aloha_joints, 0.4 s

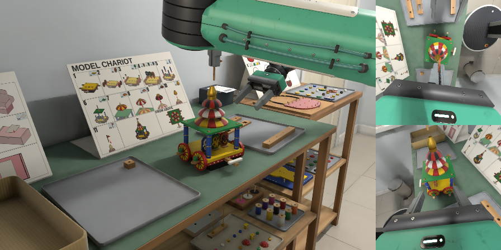R joints 76 56 -87 113 -75 31 -30, 579 -103 152, 25 80 -54, 95 -30 0, 75. L joints 100 18 -83 82 98 -101 -42, 621 26 289, 0 -1 -100, -95 31 0, 4. Torso joints 617. Base. Camera 129 815 436, 56 -76 -33, -81 -59 0
[1.738, 0.308, -1.441, 1.440, 1.708, -1.758, -0.727, 0.04, 1.331, 0.970, -1.518, 1.965, -1.315, 0.542, -0.524, 0.68, 0.617, 0.000, 0.000, 0.000]

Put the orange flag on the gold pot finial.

[1.716, 0.318, -1.449, 1.449, 1.690, -1.742, -0.733, 0.00, 1.331, 0.970, -1.518, 1.966, -1.314, 0.542, -0.524, 0.68, 0.617, 0.000, 0.000, 0.000]
